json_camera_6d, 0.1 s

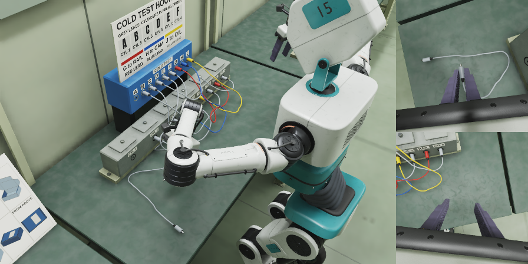R 356 -336 1612, -16 57 81, 81 -39 44, 64. L -102 151 1294, -31 87 39, -71 -48 50, 13. Base. Camera 1103, 1 -73 -68
{"right": {"position": [0.356, -0.336, 1.612], "rotation": [-0.568, -0.722, 0.395, 0.806, -0.393, 0.443], "gripper": 0.064}, "left": {"position": [-0.102, 0.151, 1.294], "rotation": [-0.626, 0.121, -0.770, -0.715, -0.485, 0.504], "gripper": 0.013}, "base": [0.000, 0.000, 0.000]}

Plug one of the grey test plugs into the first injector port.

{"right": {"position": [0.356, -0.336, 1.612], "rotation": [-0.568, -0.722, 0.396, 0.807, -0.393, 0.441], "gripper": 0.065}, "left": {"position": [-0.109, 0.147, 1.299], "rotation": [-0.720, 0.048, -0.693, -0.596, -0.555, 0.581], "gripper": 0.000}, "base": [0.000, 0.000, 0.000]}
